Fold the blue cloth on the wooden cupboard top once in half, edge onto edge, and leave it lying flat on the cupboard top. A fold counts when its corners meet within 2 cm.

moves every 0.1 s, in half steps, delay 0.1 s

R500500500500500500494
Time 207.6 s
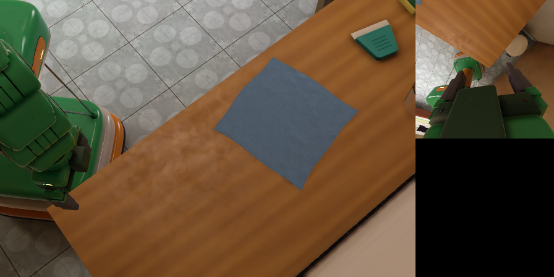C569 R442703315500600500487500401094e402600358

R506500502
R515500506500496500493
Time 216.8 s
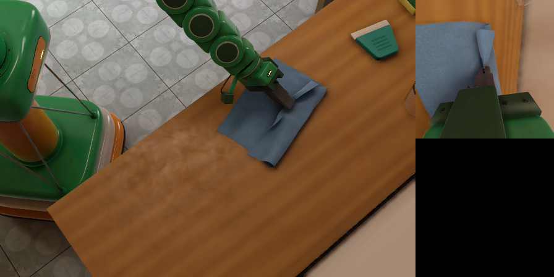C569 R545764381568563463550423460002e461673434

R458502539e483488546
R465502537e482494541
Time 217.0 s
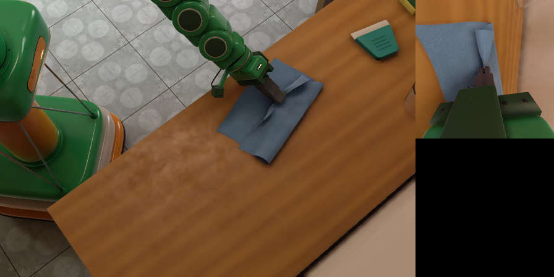C569 R540763384568563463550423460002e459671438

R473504528e486496531
R483504525e491498523
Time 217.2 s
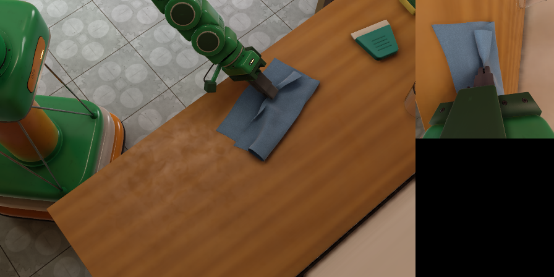C569 R537763387568563462550423460002e457670442

R491504516e495500514
Re499502504
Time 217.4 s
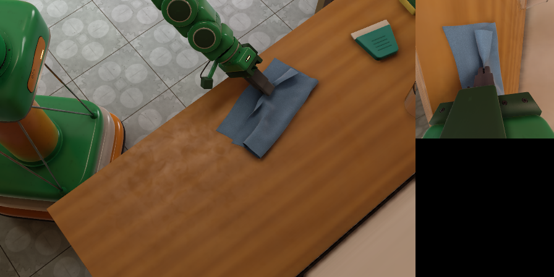C569 R536764388567564462550423460002e457670443

R501502503500500500500
hold
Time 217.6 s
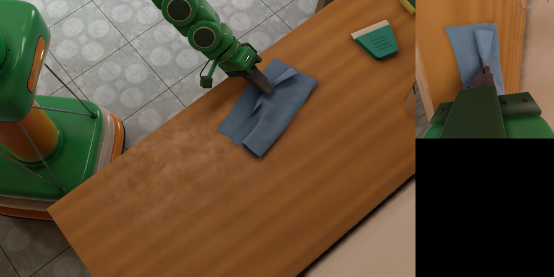C569 R536764388567564462550423460002e457671443

hold
hold
R497500505
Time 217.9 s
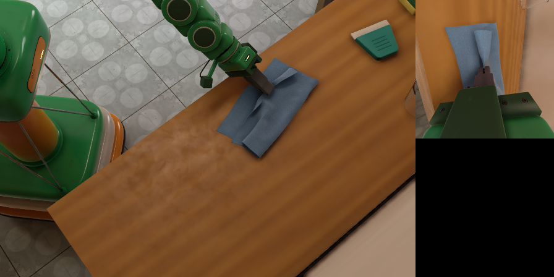C569 R536764389567564462550423460002e457671444

R493498507
R489498509
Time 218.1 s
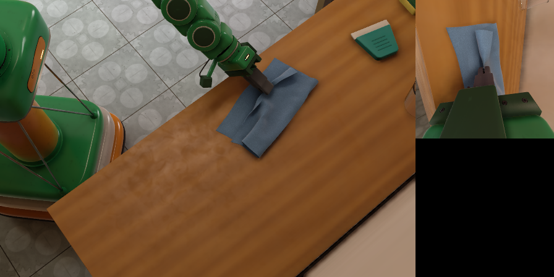C569 R535764390567564463550423460002e456670444

R486498510
R487498508
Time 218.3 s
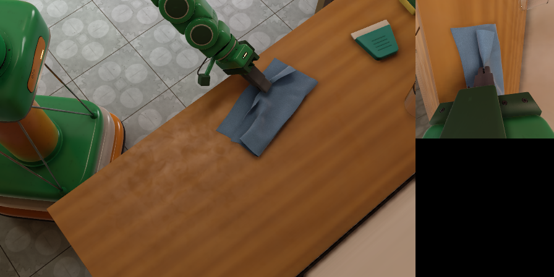C569 R534764391568564463550423460002e455670446

R491498506500500500510
R495498504
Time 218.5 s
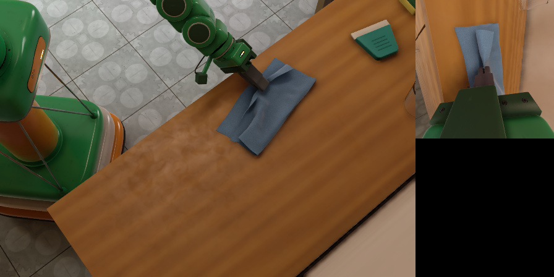C569 R533763391568564463550423460012e454670447

R499496502500500500512
R499494502
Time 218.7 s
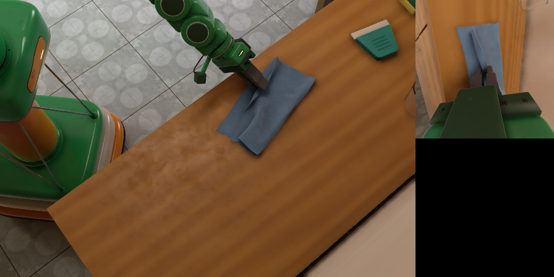C569 R532763391568563463550423460024e454669447

R499496502
hold
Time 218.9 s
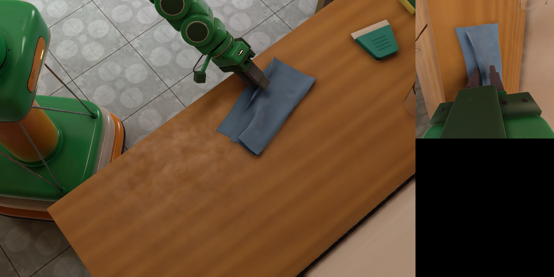C569 R532763392568564463550423460024e454669447

R500496500
hold
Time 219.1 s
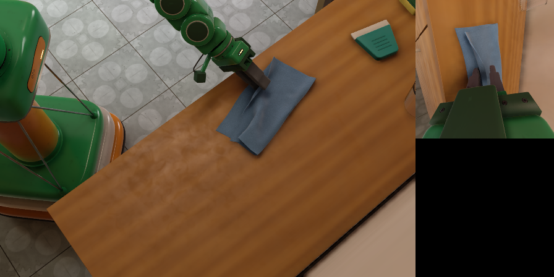C569 R532762392568564463550423460024e454669447

hold
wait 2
R498496503
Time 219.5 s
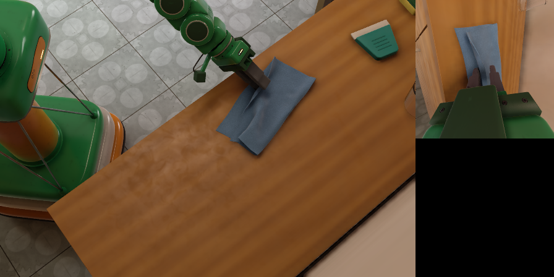C569 R532762392568564463550423460024e454668447

R492492504501500503500
R486488503506502509500
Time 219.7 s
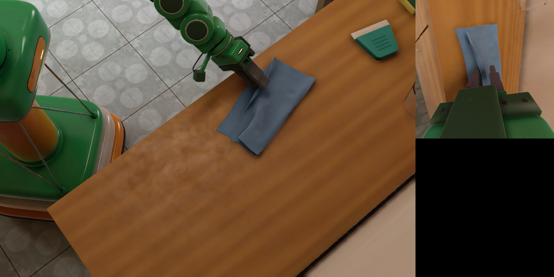C569 R531762392567564463551424460024e454667447

R480482501512502518500
R474478492516502526500
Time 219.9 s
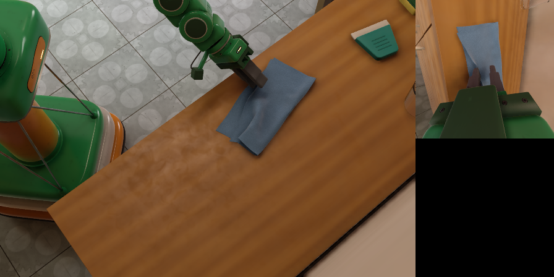C569 R529760392563570465555429456024e455660442

R468480480518502530500
R465484463519502532500
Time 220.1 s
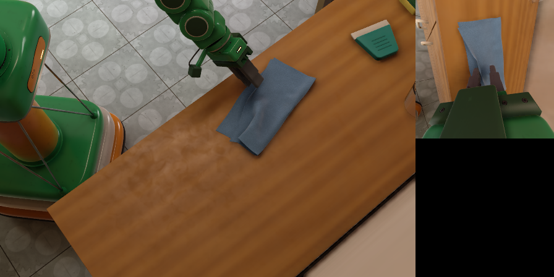C569 R526757390555578469562438452024e456650432

R461490451519502535503
R463494445522502535500
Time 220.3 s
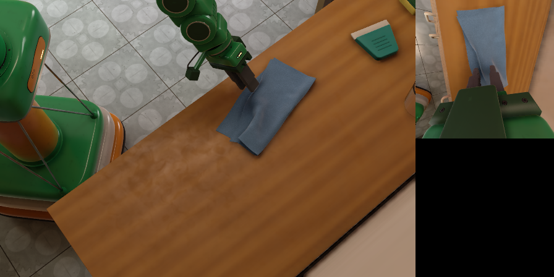C569 R522756385544586474568450447027e458642419

R468498441521502534500
R477504445521502534500
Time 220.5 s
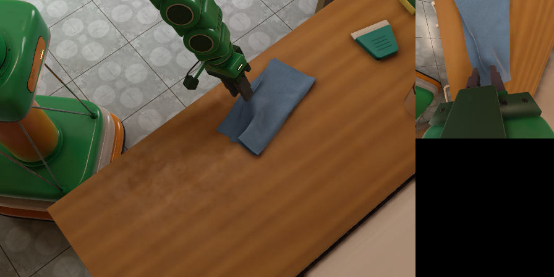C569 R519755379533593481573462443027e459638405

R480512455521502534503
R489516463521502534500
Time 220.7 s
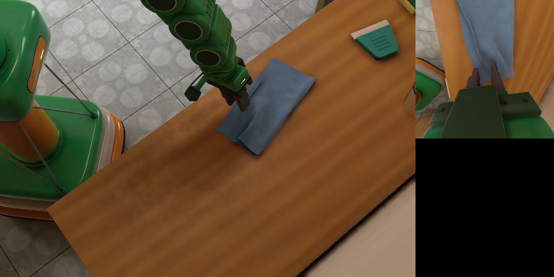C569 R516757374520597488577477440030e462638393

R494516474519502532500
R499514484515502525500
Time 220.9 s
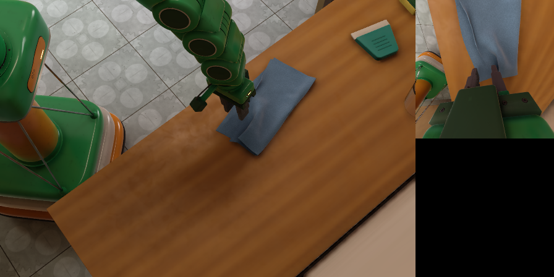C569 R516759370508600495578491439030e466641385

R501512491510500517500
R499506497506500509500
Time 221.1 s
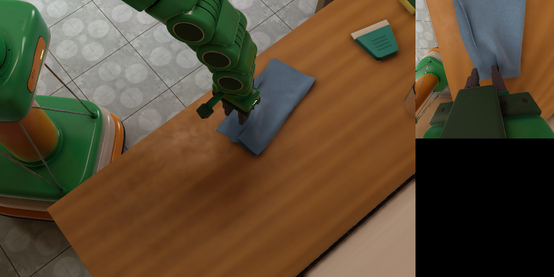C569 R515760369501600499579499438030e469643382

hold
hold
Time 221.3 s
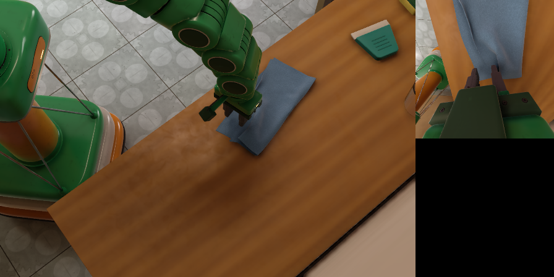C569 R516760369500600500579500438030e470644381

hold
R501502498
R501504498500496500500
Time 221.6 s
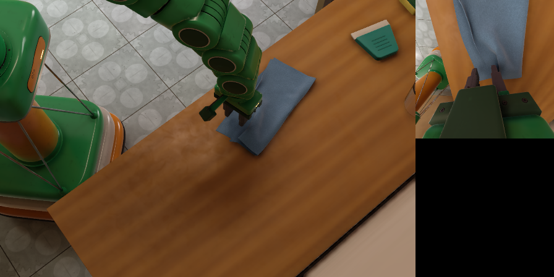C569 R516760369500600500579500438030e470644381

R501508498500492500500
R501508498500490500500
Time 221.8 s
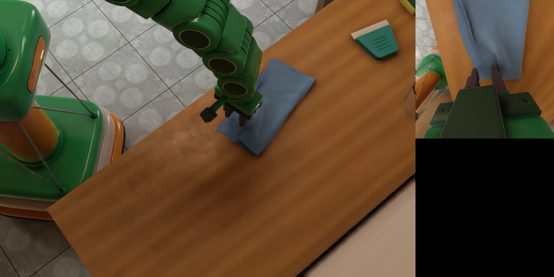C569 R516761369500600500580500441030e470645381

R501508498500490500500
R501508498500490500500
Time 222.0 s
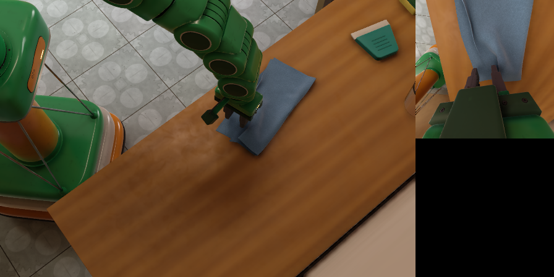C569 R516762369500600500583500444030e471646380

R501508498500490500500
R501508498501490498500
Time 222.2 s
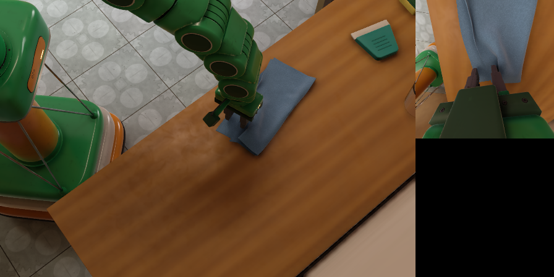C569 R516763369499600500585500447030e471646380

R499508497499490497500
R501508496498492499500
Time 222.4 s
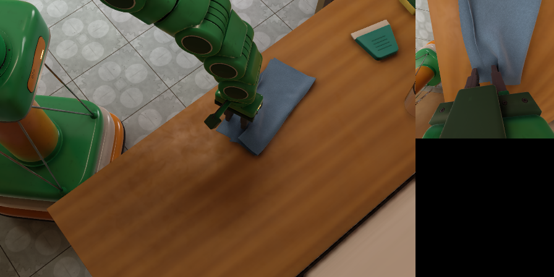C569 R516764368500600500587500451030e471647379

R502506497500494500500
R504506498
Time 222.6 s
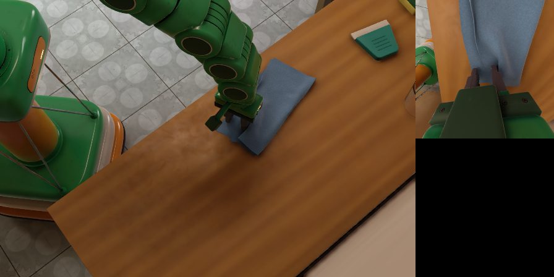C569 R516765368500600500588500453030e472648379

R507504497500500500500
R508504496
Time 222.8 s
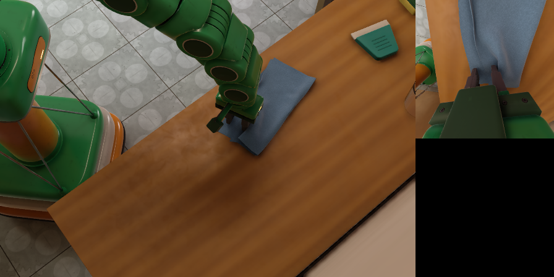C569 R517766368500600500588500453030e472648379

R505504496
R501506498
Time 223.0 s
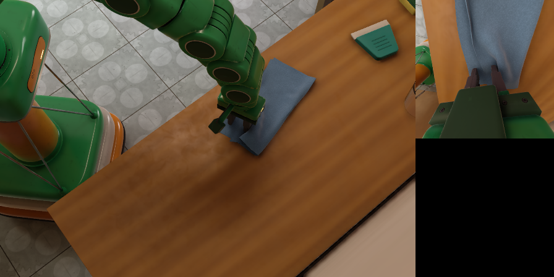C569 R518766367500600500588500453030e473649378

R500508500
R500510500
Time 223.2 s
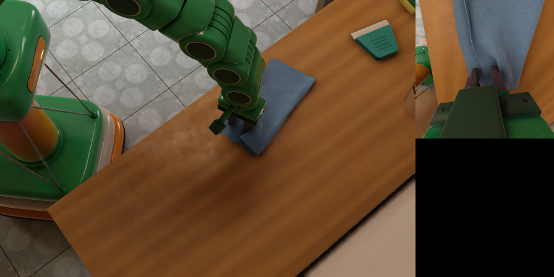C569 R518767367500600500588500453030e473650378

R500500500
hold
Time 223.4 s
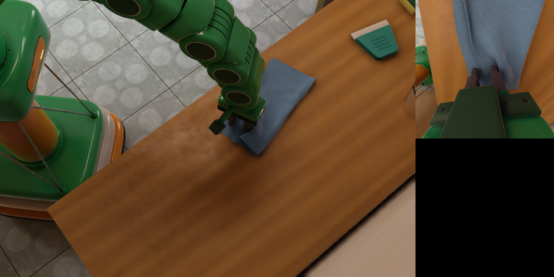C569 R518767367500600500588500453030e473649379

hold
hold
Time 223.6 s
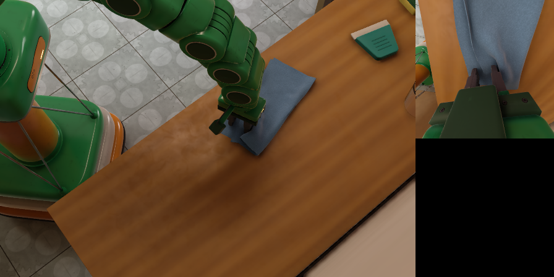C569 R518767367500600500588500453030e473650378

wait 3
R503500499
R504502498500500500492
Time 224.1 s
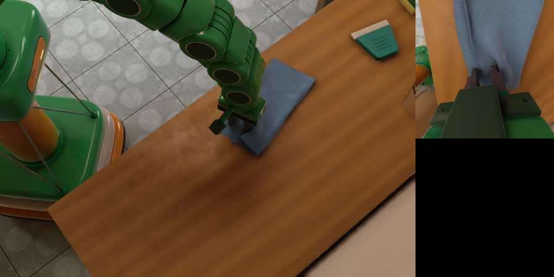C569 R518767367500600500588500453030e473650378

R504502498
R504502498500500500490
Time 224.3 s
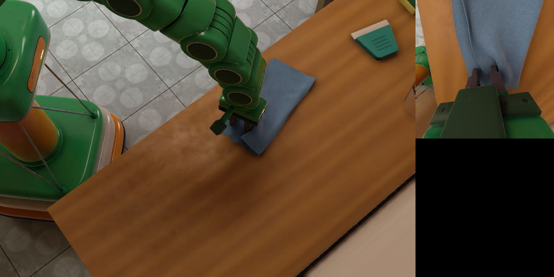C569 R519767367500600500588500453022e473650378

R504502498500500500493
R504502498500500500491
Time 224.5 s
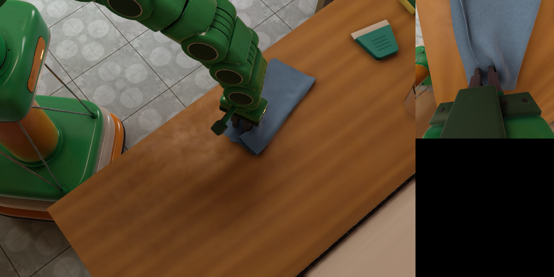C569 R519767367500600500588500453015e474650378

R504504498
R504504498
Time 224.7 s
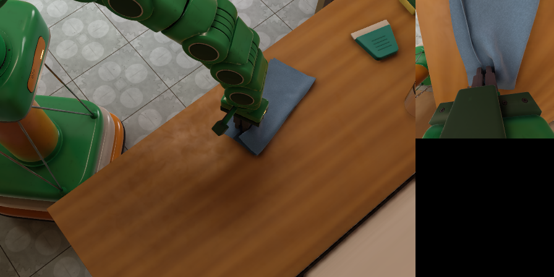C569 R520767366500600500588500453009e474650378

hold
R501504498
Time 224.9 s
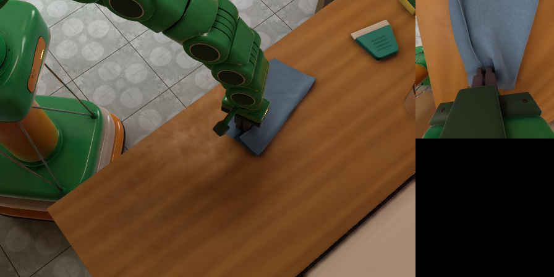C569 R520767366500600500588500453009e474650378

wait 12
R500502500
hold
R500504500
hold
hold
hold
hold
hold
hold
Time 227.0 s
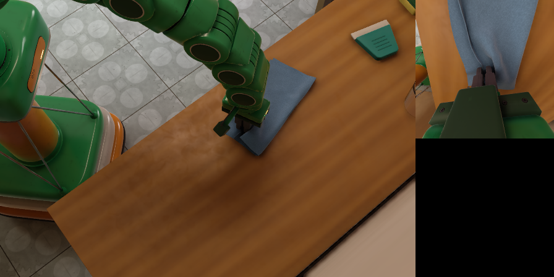C569 R520767366500600500588500453009e474651378

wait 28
R501502498
hold
hold
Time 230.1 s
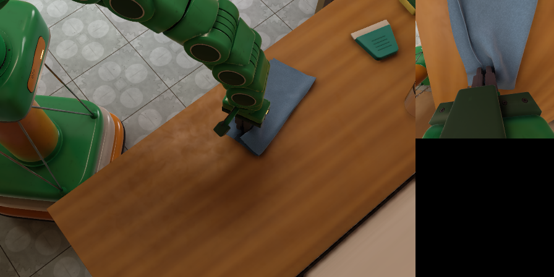C569 R520767366500600500588500453009e474651378

hold
R499498502
R496496502
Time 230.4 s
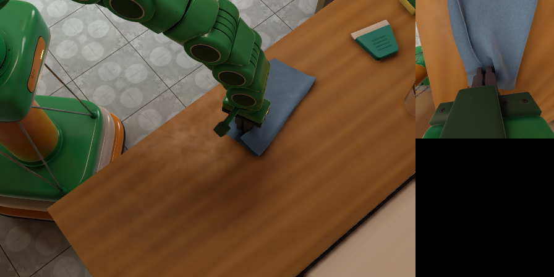C569 R520767366500600500588500453008e474650378

R492494504500500500495
R488490506
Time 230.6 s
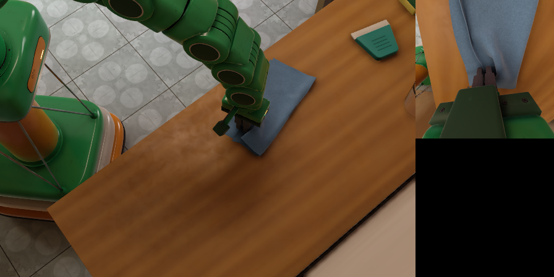C569 R519766367500600500588500453005e473650378

R488492506
R491496506
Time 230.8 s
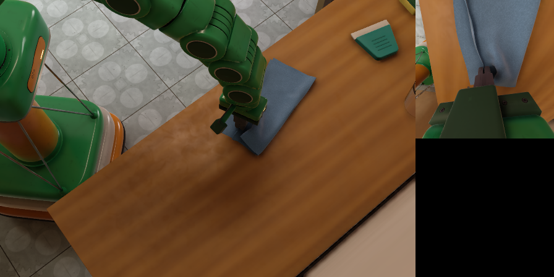C569 R518765367500600500588499453002e472648379

hold
hold
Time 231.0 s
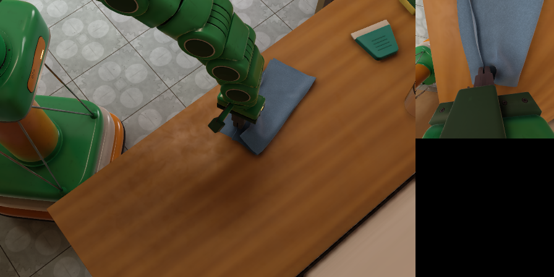C569 R517765368500600500588500453002e472648379

hold
R493500503500506500500
R488500506500512500500
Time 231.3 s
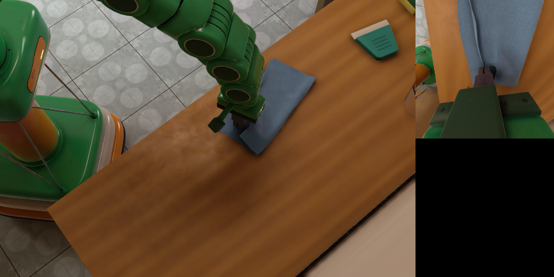C569 R517765368500600500587500451002e472648379

R482498509500516500500
R476498513500518500500
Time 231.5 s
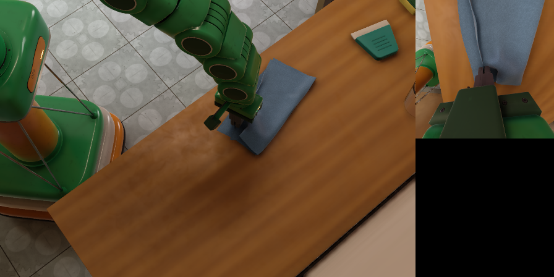C569 R515765369501600500584499446002e471647380

R478498511502516501500
R483500510501512503500
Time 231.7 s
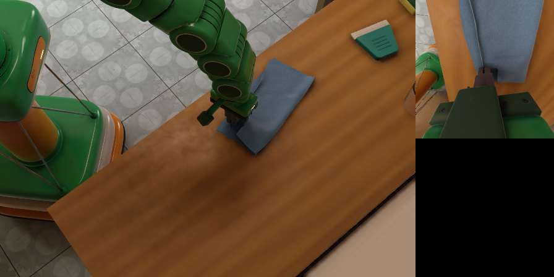C569 R513765370501600500581499441002e469646381

R491500506499508502500
hold
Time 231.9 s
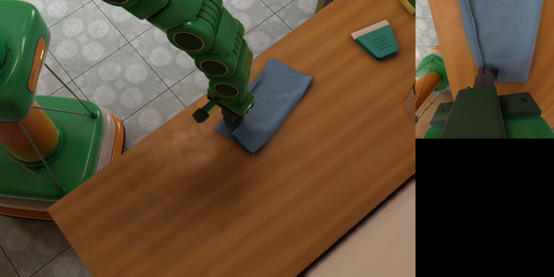C569 R512765371500600499579499438002e469645382

hold
hold
hold
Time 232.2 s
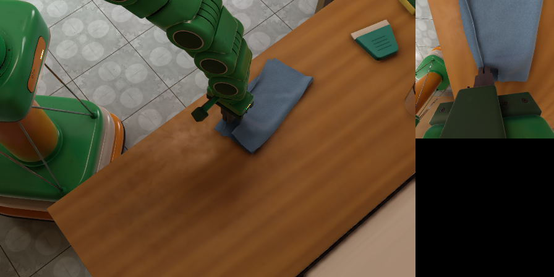C569 R512765371500600499578499438002e469645382

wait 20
R500500500500500500517
hold
hold
